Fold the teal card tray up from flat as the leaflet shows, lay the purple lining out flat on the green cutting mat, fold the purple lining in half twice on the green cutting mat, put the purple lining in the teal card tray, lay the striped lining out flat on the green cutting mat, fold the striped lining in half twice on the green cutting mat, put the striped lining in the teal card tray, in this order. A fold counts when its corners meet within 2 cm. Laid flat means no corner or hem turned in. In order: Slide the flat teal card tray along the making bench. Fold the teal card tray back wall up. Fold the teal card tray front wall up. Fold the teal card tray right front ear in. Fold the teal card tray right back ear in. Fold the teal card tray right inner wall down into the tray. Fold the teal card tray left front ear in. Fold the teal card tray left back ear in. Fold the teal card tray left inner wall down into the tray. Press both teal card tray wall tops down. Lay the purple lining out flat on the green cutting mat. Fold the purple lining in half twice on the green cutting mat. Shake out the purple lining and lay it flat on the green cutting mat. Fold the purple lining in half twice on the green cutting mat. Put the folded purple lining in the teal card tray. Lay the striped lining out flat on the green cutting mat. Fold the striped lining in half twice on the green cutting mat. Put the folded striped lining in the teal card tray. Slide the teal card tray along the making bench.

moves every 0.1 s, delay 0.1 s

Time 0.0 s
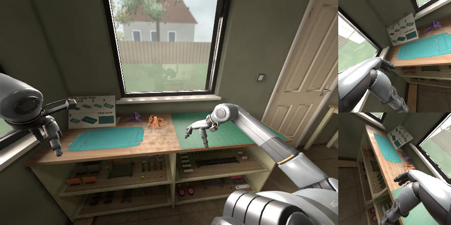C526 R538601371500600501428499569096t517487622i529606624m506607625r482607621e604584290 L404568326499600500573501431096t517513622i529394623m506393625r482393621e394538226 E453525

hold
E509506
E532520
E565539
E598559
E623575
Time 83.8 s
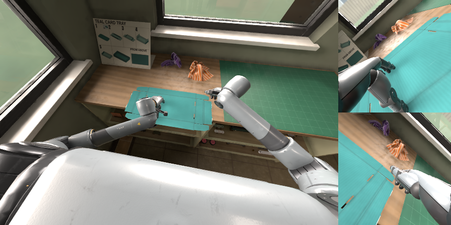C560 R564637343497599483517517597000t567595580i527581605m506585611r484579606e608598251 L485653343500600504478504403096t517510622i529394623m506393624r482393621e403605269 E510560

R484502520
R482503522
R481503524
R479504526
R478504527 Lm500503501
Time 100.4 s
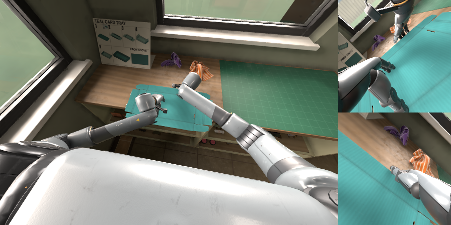C560 R528655367497598483517517597000t567595580i527579603m506585611r484578606e577602278 L486650343499600500473500404096t517512622i529394623m506390625r482393621e403604271 E510560

Ri500501501r500501500 L502496504499515500500m500502500
Ri500502501 L503498504499516499500m500503500
Ri500502501r500502500 L503500504499516499500m500503500
Rr500501500 L503500504499516499500
L502500504499516499500
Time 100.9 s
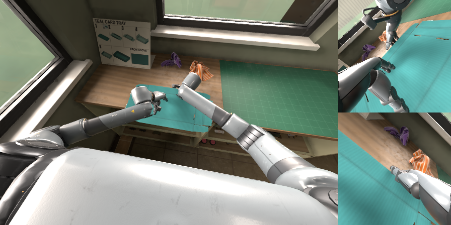C560 R528655367497599483517517597000t567595580i527580604m506584611r484578605e578602278 L487648345500600499447499415096t517513622i529394623m506392625r482393621e399597276 E510560

L503499504500515499500
L503499504500515499500
L503500504500516499500
L502500504500516499500
L502500504500515499500
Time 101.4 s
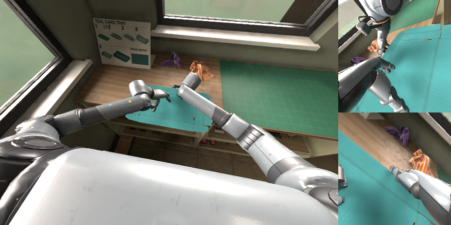C560 R528655367497599483517517597000t567595580i527581604m506584611r484579605e578602278 L489648348500600498424499435096t517513622i529394623m506393625r482393621e397590283 E510560

L503499504499515499500
L503500504499516499500
L503500504500516499500
L502500504500515499500
L502500504499515499500
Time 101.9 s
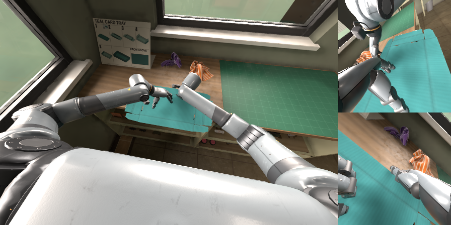C560 R528655367497599483517517597000t567595580i527581604m506584611r484579605e578602277 L490648350501600497408500460096t517513622i529394623m506393625r482393621e398584290 E510560

L503499503499515499500
L503499503500514499500e507494512
L502499503500512499500
L501500502500509500500
L502500501500505500500
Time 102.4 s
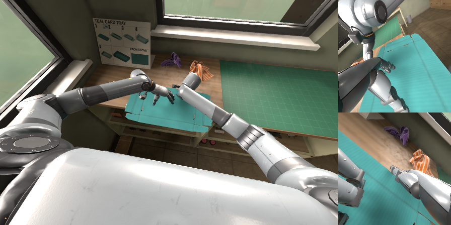C560 R528655367497599483517517597000t567595580i527581604m506584611r484579605e578602277 L492648352502600496401502486096t517513622i529394623m506393625r482393621e401581296 E510560

L501500500500502500500
hold
hold
L500502500499500500500
L501506501498500499500
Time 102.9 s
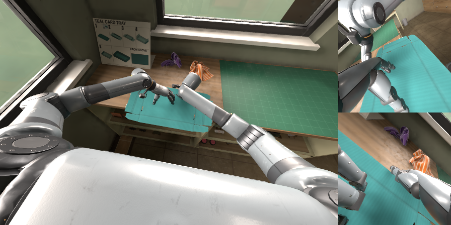C560 R528655367497599483517517597000t567595580i527581604m506584611r484579605e578602278 L492648352502600496400502491096t517513622i529394623m506393625r482393621e402581297 E510560

L502510502498500499500
L501511501
L500512500
L499514499
L499514499
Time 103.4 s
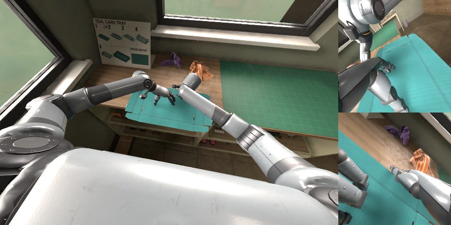C560 R528656367497598483517518597000t567595580i527582605m506584611r484580606e578602278 L493652353505600495401504491096t517513622i529394623m506394624r482393621e404583298 E510560

L499514499m500498501
Ri500497499r500498499 L499515499
Rm500501500r500497499 L499515499t499500500
L499516499t499499500
Ri500496498m500500501r500496498 L498515499m500497502
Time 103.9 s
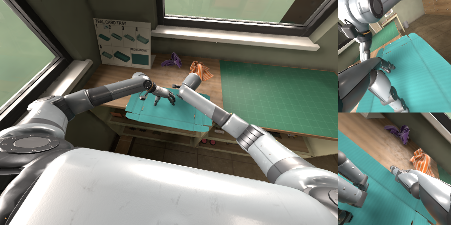C560 R528656367497598482517518597000t567595580i527583606m506585610r484581607e578602278 L493653354507600496401506491096t517514621i529394623m506395624r482393621e405584298 E510560

Lm500496502
Ri500495497
Rr500495498 Lt499498501
Rr500495497 Lm500496501
Ri500495497m500500502 Lm500495501
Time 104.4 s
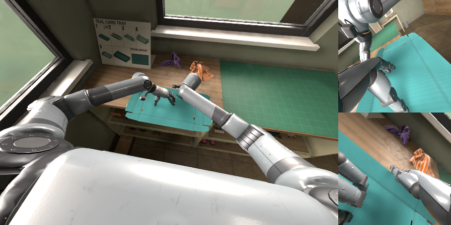C560 R528656367497598482517518597000t567595580i527582605m506585610r484580606e578602278 L493653354507600496401506491096t517514622i529394623m506394624r482393621e404584298 E510560

L499515499t499498501
hold
Lm500494501
Rm500501501 Lt499498501
hold
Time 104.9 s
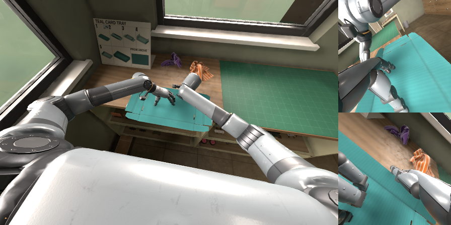C560 R528656368497598483517518597000t567595580i527581604m506585611r484579605e578602278 L493653354507600496401506491096t517513622i529394623m506394625r482393621e405584298 E510560

Rr500496498
Lm500493500
Ri500496498 L499516499496500504500
L499517499495500504500
L499517499495500504500t499498501m500493500
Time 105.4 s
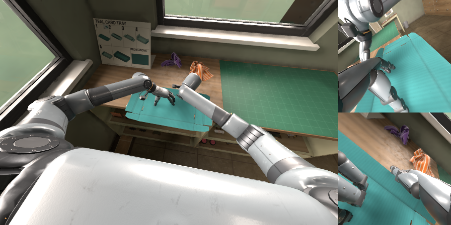C560 R528656368497598483517518597000t567595580i527581605m506585611r484579605e578602278 L493653354507600495401506491096t517513622i529394623m506394625r482393621e405584298 E510560

hold
L499517498m500492500
hold
Rm500500501
hold
hold
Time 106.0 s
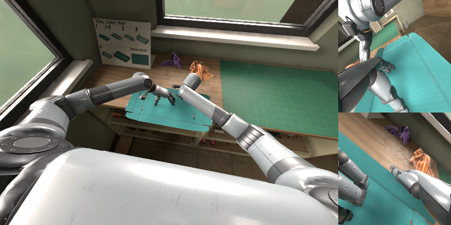C560 R528656368497598483517518597000t567595580i527581605m506585611r484579605e578602278 L493653354507600494401506491096t517513622i529394623m506393625r482393621e405584298 E510560

R499497502
R498496503
R498495503 Lt499497501
R498493502
R498491502r500497498 Lm500493499
R498490502 Lm500493499
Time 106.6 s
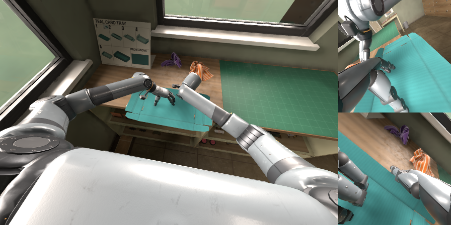C560 R528656367497598482517518597000t567595580i527580605m506585612r484579605e578602278 L493653354507600494401506491096t517513622i529394623m506393625r482393621e405584298 E510560

R498490501i500497499m500500499 Lt499496501
R498490500
R498490500
R497490501 Lm500498501
R497491502i500497498
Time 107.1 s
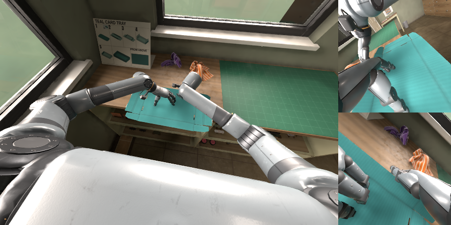C560 R528654366496598482517519597000t567595580i527581605m506585611r484579606e578602278 L493653354506600493401505491096t517514621i529394623m506388623r482393621e405584298 E510560

Lt498494502m500501502
Lt498493502m500503503
Lm500504503
L498517498t498492502m500505503
Ri500497497 L498518497m500506503
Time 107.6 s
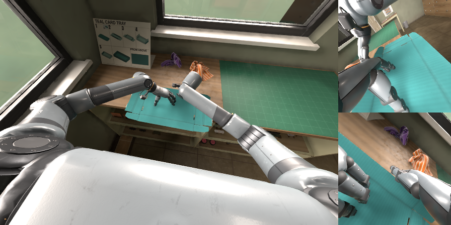C560 R528653366496598482517519597000t567595580i527581605m506585611r484579606e579602278 L493653354506600493401505491096t517514621i529394623m506387624r482393621e405584298 E510560

Lt498491502m500507502
Lt498490503
Lt498489503m500508502
Lt498488503m500509503
R498494502 Lt498488503m500510503
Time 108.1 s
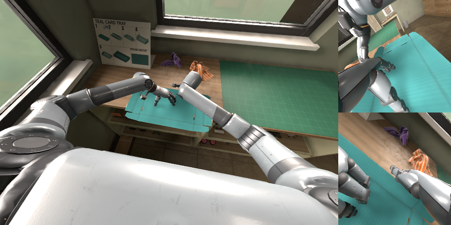C560 R528653366497598482517519597000t567595580i527581604m506585611r484579606e578602278 L493654354506600494401505491096t517515621i529394623m506388623r482393621e405584298 E510560

R498493501 Lt498487503m500511503
R498492499 Lt498486504m500512504
R497491498 Lt498485504m500513504
R497491498r500496498 Lm500514504
R497492497 Lt498485504m500514503
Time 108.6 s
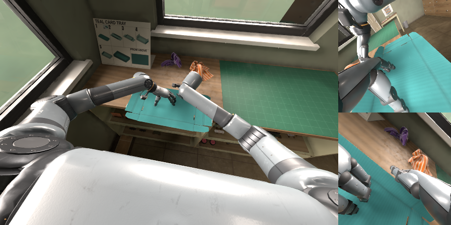C560 R528652365497598482517518597000t567595580i527582604m506585611r484579606e579602277 L494654354506600494401505491096t517514621i529394623m506388624r482393621e406584298 E510560

R497493496i500496499 Lm500515503
R497494496r500495498 Lm500516503
R497494496 L496518498t498484504m500517503
R497495496i500495499 Lm500517503
R497496496 Lm500518503
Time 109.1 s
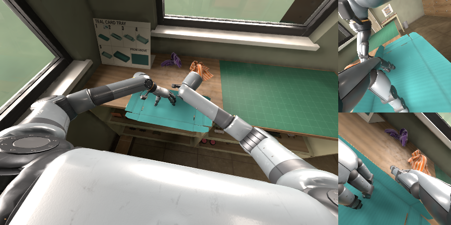C560 R527650362497598483517518597000t567595580i527582604m506585611r484580606e580603276 L494654354506600493401505491096t517514621i529394623m506389624r482393621e406585299 E510560

Lm500519503
R498498499r500494498
Lt498483504m500520503
Lm500521503
Lt499482504
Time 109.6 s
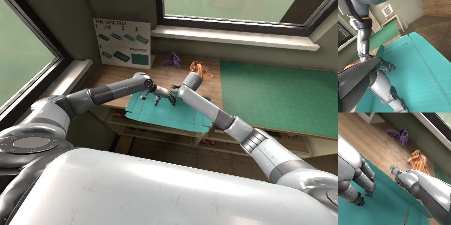C560 R527649361497598483517517597000t567595580i527581605m506585611r484579605e581603275 L494654354506600493401505491096t517514621i529394623m506389624r482393621e406585299 E510560

Lm500522503
Lt499481505
Lm500523503
Lt499480505m500524503
R498499497
R497499494 Lm500525503
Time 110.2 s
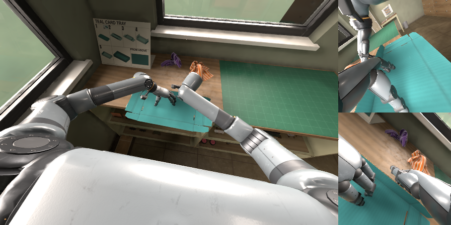C560 R527649361497598483517517597000t567595580i527581605m506585611r484579605e581603275 L494654354506600493401506491096t517514621i529394623m506390624r482393621e406585299 E510560

R497499493 Lt498480505
R497500494 Lm500526503
R498501494
R498502493 Lm500527502
R497503493
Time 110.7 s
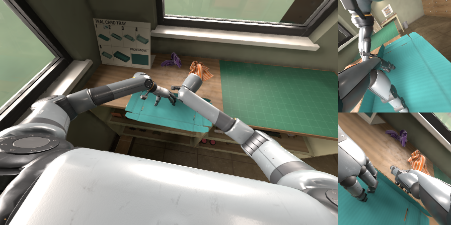C560 R526649358497599484517517597000t567595580i527581605m506585611r484579605e582604273 L494654354506600493401506491096t517514621i529394623m506390624r482393621e406585299 E510560

R497503494 Lt498481504m500528502
R498503496i500497499r500496499 Lt498482504m500528502
Lt498483504
hold
Lm500527502
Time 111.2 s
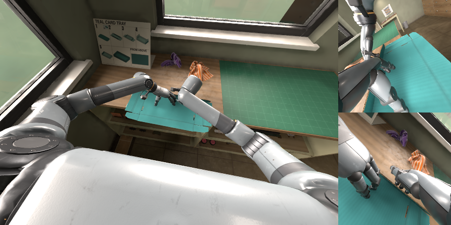C560 R526649357497599484517516597000t567595580i527580604m506585611r484578605e582605272 L494653354506600494401506491096t517514622i529394623m506393624r482393621e406585299 E510560

hold
Rr500496500 Lm500527503
hold
Rr500497500 L494519498t499482504m500527503
Ri500498500
R499503502e502497502 Lt499482504m500527502
R500503504 Lt499482504
R500502507
R500502508
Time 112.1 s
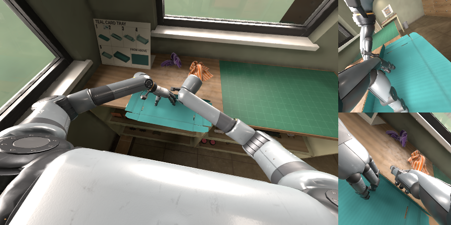C560 R526648358497599484517516597000t567595580i527580604m506585611r484578605e582604274 L494654354506600494401506491096t516513622i529394623m506393625r482393621e406585299 E510560

R501503509
R501503511i500499501r500498500
R501502514i500500501
R502499516r500499500
R501493513 Lt500482504m500526502
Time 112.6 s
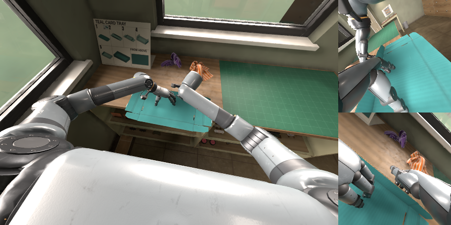C560 R527648364497599483517517597000t567595580i527580605m506585611r484577606e580602277 L494653354507600494401506491096t516513622i529394623m506393625r482393621e406585299 E510560

R501488510i500501500r500499500
R501492506r500501500
hold
Rr500502500
hold
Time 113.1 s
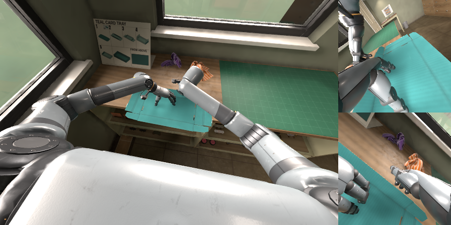C560 R527644366497599484517516597000t567595580i527580605m506585611r484578605e580600279 L494653354506600494401506491096t516513622i529394623m506393625r482393621e406585299 E510560

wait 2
R499503503
R499504504 Lm500526501
Lt501482504
R500503504
hold
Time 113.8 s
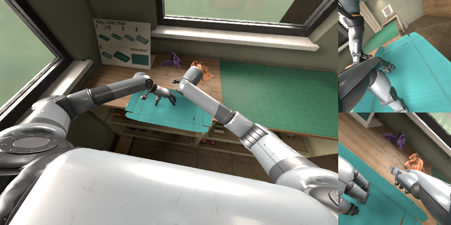C560 R527645366497599484517516597000t567595580i527581605m506585611r484579605e580600279 L494653354506600494401506491096t517513622i529394623m506394624r482393621e406585299 E510560

Lt501481504m500524502
Lt501482504
L495516498
L495512498m500523502
L495507498t500485504
L494503497t500489502m500518501
L493499496498500503500t500494501m500512501
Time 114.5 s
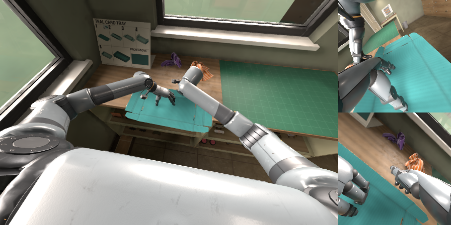C560 R527645366497599484517517597000t567595580i527581605m506585611r484579605e580600279 L494653354506600493400505491089t517503624i529394623m506403626r482393621e405584299 E510560

L493495495499502503500t501500500m500506501
L492494494500507502500t500509498m500498500
L490494494502511502500t500514497m500487500
L490497493502511502500t500512497m500483499
L490499492501510502500t500508498m500484498
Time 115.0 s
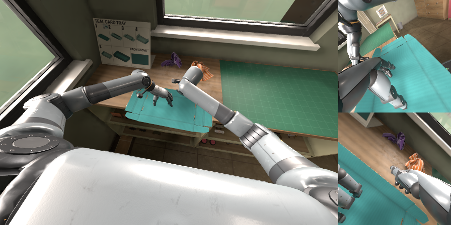C560 R527645366497599483517517597000t567595580i527581605m506585611r484579605e580600278 L489650351501600493400501501087t517505624i529394623m506409627r482393621e403581298 E510560

L491500494501507502500
L492500495501505501500
L496500497
hold
hold
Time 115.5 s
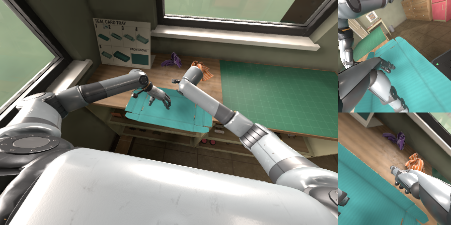C560 R527645366497599483517517597000t567595580i527581605m506585611r484579605e580600278 L485650348499600495401499513096t517513622i529394623m506393625r482393621e401580297 E510560

L501502500
L503506501501501499500
L505510502502501497500
L503513501
L501513500
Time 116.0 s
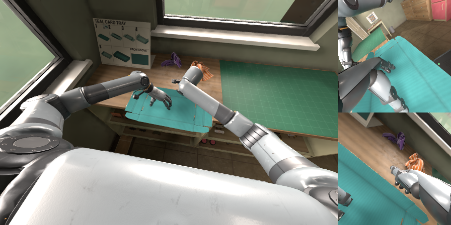C560 R527645366497599483517517597000t567595580i527581605m506585611r484579605e580600278 L487653348502600497401502514096t517513622i529394623m506394625r482393621e402582297 E510560

L499514499m500499500
L499515500
L499515500
hold
L499515500m500498502
Lm500497502
